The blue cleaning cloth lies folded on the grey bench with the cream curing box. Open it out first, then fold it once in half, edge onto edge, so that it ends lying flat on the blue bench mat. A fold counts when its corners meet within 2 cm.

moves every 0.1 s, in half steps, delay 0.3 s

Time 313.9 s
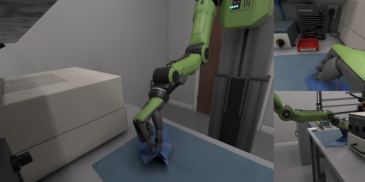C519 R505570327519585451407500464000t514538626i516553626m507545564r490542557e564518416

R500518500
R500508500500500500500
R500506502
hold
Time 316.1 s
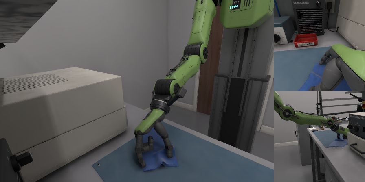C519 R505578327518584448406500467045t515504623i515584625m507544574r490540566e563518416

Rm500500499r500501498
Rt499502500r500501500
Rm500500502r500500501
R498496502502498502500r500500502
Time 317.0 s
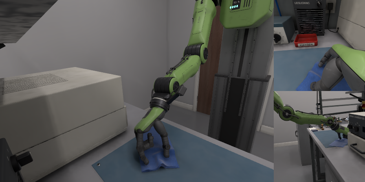C519 R505576327518585450406500466031t516514625i516576625m507544571r490541563e563518416

R498490519519478510500t500496500
R498488519519478510500
R500492516514484507500
hold
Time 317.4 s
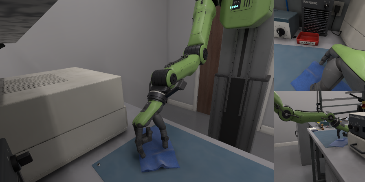C519 R504574331519591462410500455040t515510625i515584625m507544574r490540566e563519417

R500498502502498502500
hold
hold
R502500500507490505500t500492500i500508500
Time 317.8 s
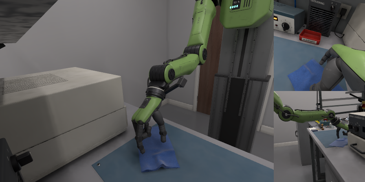C519 R504572335517595473416500446042t515508625i515585625m507544574r490540566e563519418

R502502502514480509500t500489500i500510500
R503502503517474513500
R503502505515472513500
R503500505515472513500
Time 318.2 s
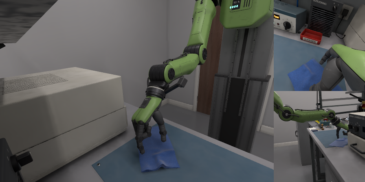C519 R504572335516596477419500442048t515504625i514590625m507544574r490540566e563519417

R505500505513472513500
R505502505513472513500
R505502505511472514500
R503502505512472516500
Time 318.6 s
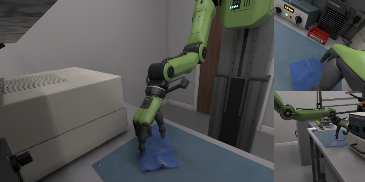C519 R504573337510599491432500427058t515497625i514595625m507544574r490540566e561517416

R505502505510472516500
R506502507510472516500
R506502507510474516500
R506502507508474517500
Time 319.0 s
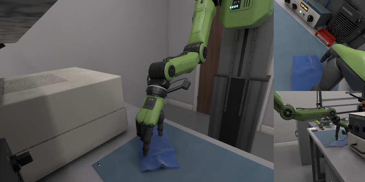C519 R505573338500600500447500415058t515497625i514595625m507544574r490540566e562517415

R505502505508474519500
R506502507506472519500
R504502507507474521500
R506506509505474521500
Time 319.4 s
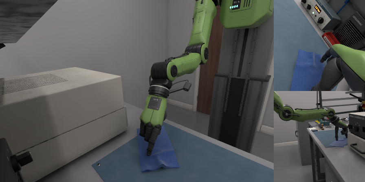C519 R506574340488599505464500407058t515497625i514595625m507544574r490540566e564518416

R506508507505476521500
R506516507503482516500
R501520504503490512500
R500522502501496506500
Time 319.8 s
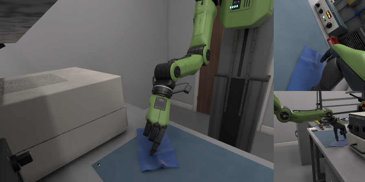C519 R506574341472596505483501402058t515497625i514595625m507544574r490540566e567521418

R500514500
R500508500
hold
R500502500498510490500t500501500i501501500
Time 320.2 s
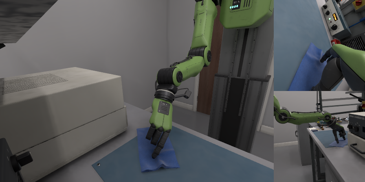C519 R506578342465594505489501401058t515497625i514595625m507544574r490540566e569522419

R498502498498520482500
R498500498497526476500t501501500
R498502498495526477500
R500502500493528479500
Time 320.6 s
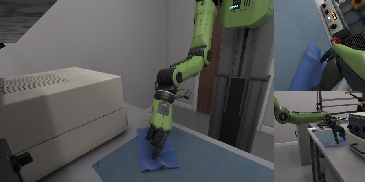C519 R506578342469595505485500401058t514497624i515596625m507544574r490540566e568522419

R498502500493528479500
R498502500493528479500i500499501
R498502500492528481500t502500500
R500502500490530482500
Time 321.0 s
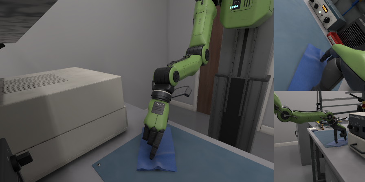C519 R507578341485599505467500406058t514498624i515597625m507544574r490540566e566520418

R500504502490530482500
R500504502490530482500t500501500
R500504502490530484500t500506501i500496501m500500499r500500498
R500504502488530484500t500508501i500493501m500500497r500500497
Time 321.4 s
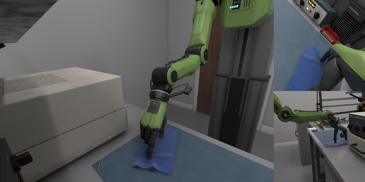C519 R507578341499600501448500414057t515498624i515596626m507544574r490540566e564520418

R498504502486530485500
R501504504486528485500m500500497r500500497
R501506504487528487500i500498500m500500497r500500497
R501506504485528487500t500500499i500500499m500500497r500500497
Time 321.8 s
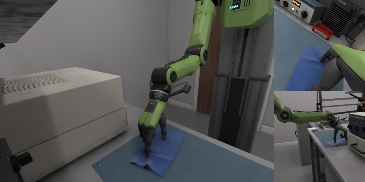C519 R507578341510599491432500427050t515503625i515593627m507544572r490540564e565520419

R501506504483528487500t500499499i500501499m500500497r500501498
R503506503481528488500m500500499r500501500
R501506504481528488500t499501500i499499500m500500501
R503504505479528488500m500499502r500500502
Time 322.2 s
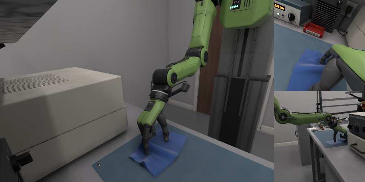C519 R508578341516596478419500442048t515505625i516591626m507544569r490540560e566522421

R503506503479526490500t500501500m500499503r500499502
R503506503477526491500r500499502
R503506503475526491500m500500502r500500502
R503506505475524491500
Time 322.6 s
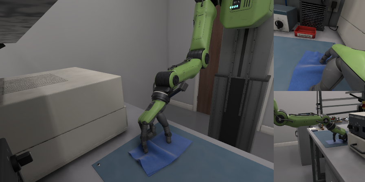C519 R508578341518591462409500458047t515505624i515592626m507543569r490541561e569525425

R503506503476522493500
R502504502485514495500m500500501r500500501
hold
hold
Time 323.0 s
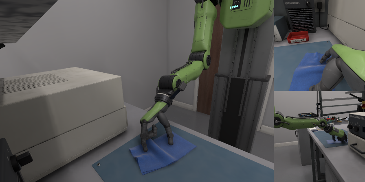C519 R509578341515582445403501474047t515505624i515591626m507543572r490541564e573527428

R500490498505494503500
R500480498513488503500
R497476495517482504500
R496482493522478505500t499492500i500505500m500500502r500500502
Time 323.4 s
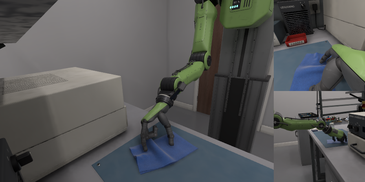C519 R509578341514579440402501478047t515505624i515591626m507543572r490541564e574528430

R498490492522476507500
R498492492523474509500t500494500
R498492492521474510500
R498492492521472510500
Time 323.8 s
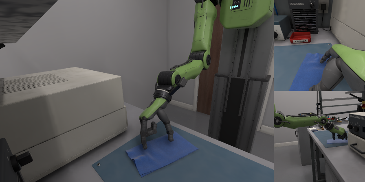C519 R508575340517587453406501466053t515501625i515594626m507543574r490541566e572527427

R500494492519472510500
R501494494519472510500
R501494494517472513500
R501496494515472513500
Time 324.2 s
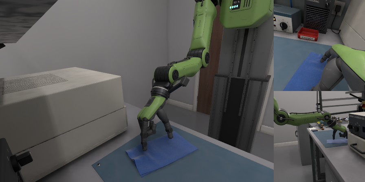C519 R508574340518594470414501449057t515498624i515596626m507543574r490541566e569524423

R501498494515472513500
R501498494515472513500
R500498492513472513500
R501500494513472513500
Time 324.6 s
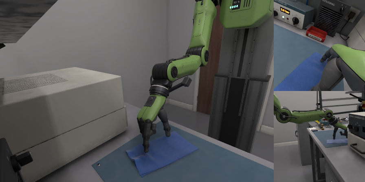C519 R508573339514598485426500433057t515498624i515596626m507543574r490541566e566521420

R501500494512472516500
R501500496510472516500
R503502495510472516500
R503502495510472516500
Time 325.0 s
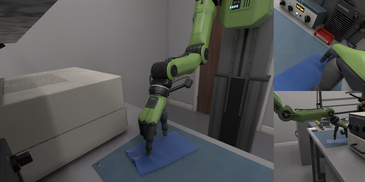C519 R508573338506600496441501420057t515498624i515596626m507543574r490541566e564519417

R501502496508472517500
R501504496508472519500
R501504496506472519500
R503504495506472519500
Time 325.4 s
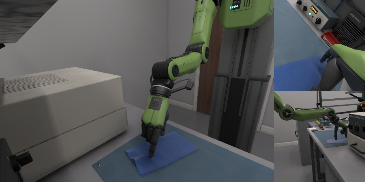C519 R508573337496600503456501410057t515498624i515596626m507543574r490541566e564518415

R503504497505472521500
R503502497504474520500
R502502500503484514500
hold
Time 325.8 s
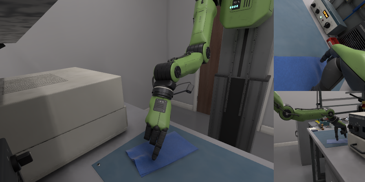C519 R507574337480598506477501403057t515498624i515596626m507543574r490541566e565518415

hold
hold
R504512501t500504500i500498500
R506522501t500505500i500497500
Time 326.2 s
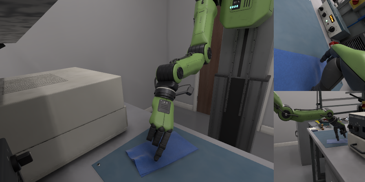C519 R507574336472596505486501401057t515498624i515596626m507543574r490541566e566519415

R506522501i500497500
R502512500t500504500i500497500
R500506500t500503500i500497500
R500504500500502498500
R497502505498512490500i501497500
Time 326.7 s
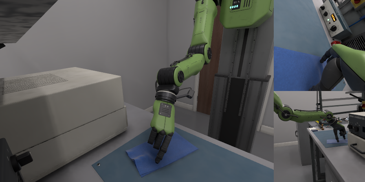C519 R508577337472596505486501401052t515502625i515593626m507543574r490541566e567519415

R496502509496522482500t500501500i501500500
R494502511495528479500t500506500i500495500m500500498r500500498
R494502511495530479500t500508500i500493500m500500497r500500497
R493502514493530479500m500500497
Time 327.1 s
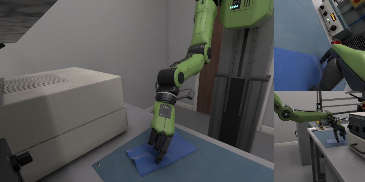C519 R508578337474596505483500401048t515505624i515591626m507543574r490541566e566518415

R493502514494530481500t501506500i501494500m500500497r500500497
R495504513492530481500m500500497r500500497
R495504515492532481500m500500497
R495504515490532482500t500502500i500498500
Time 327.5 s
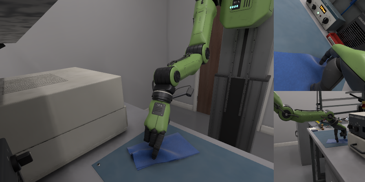C519 R508578339489599504463500407038t515511624i515586625m507543572r490541564e565519416

R495504515490532484500m500500501
R495504515488530484500r500500501
R495504515488532484500m500500503r500500502
R495504515487532487500
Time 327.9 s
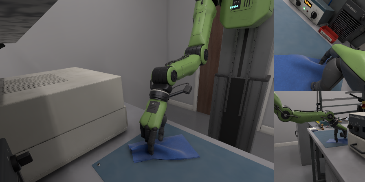C519 R507578341502600499444500417033t515515624i516583625m507543568r490541561e564520418

R496504517487530487500r500500502
R498504517485530487500m500500501
R497504515483530487500
R497504515483530487500m500500501r500500501
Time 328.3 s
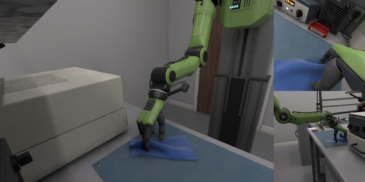C519 R507578344511599489427500431032t515516624i516582625m507543571r490541562e566522422

R498504517481530488500
R500504516479530490500
R500506516479528490500m500500501
R499506515477528491500
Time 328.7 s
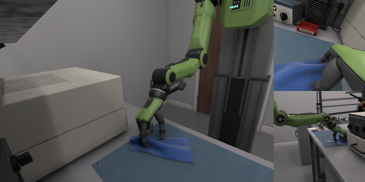C519 R506578346516595475414500448031t515516624i516582625m507543572r490541564e568525426

R499506515475528491500
R499506515476526493500
R501504512476524495500
R500504508483516496500i499499500
